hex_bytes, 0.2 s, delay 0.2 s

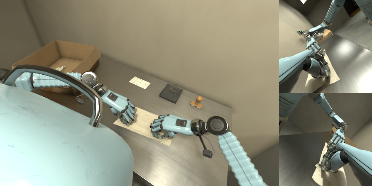R 144 545 309, -6 100 3, -92 -7 39, 4, tips 17 80 125, 24 101 127, 7 102 127, -11 100 123, -28 103 107. L -34 541 384, 8 100 0, -91 7 40, 0, tips 17 -83 124, 24 -99 126, 6 -99 126, -11 -96 122, -27 -100 106. Camera 1462, 6 68 73, 100 -9 0

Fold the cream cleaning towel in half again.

8017D980081181A7D7BC18067DF7E07FC81A7FF800823802800827801800826800800800800800800800FFF800800800800800800800800800800800800800800800
